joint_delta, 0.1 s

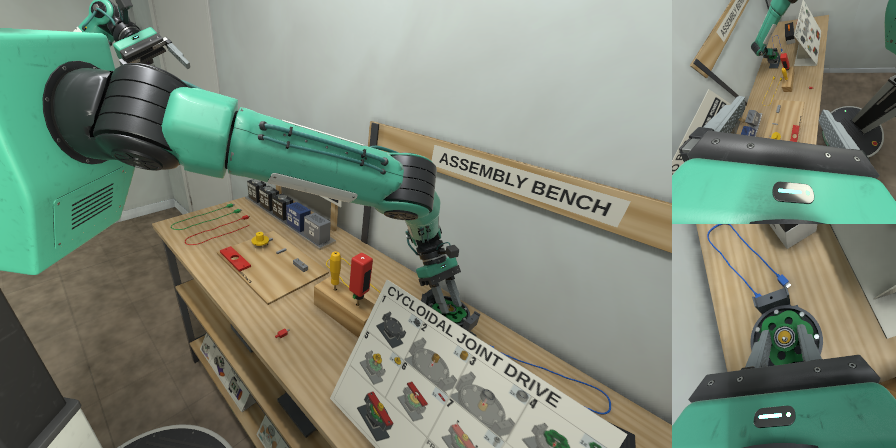R joints 47 69 -87 57 -114 77 140, 366 -797 92, -48 -42 -77, -66 75 0, 39. L joints 68 24 -39 101 -70 88 -60, 525 5 602, -25 -78 -57, -77 52 -37, 110. Torso joints 893. Base. Camera -357 -576 721, 86 12 -50, 16 -99 4

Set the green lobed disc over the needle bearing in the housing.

R501499500498501501498515 B500500500
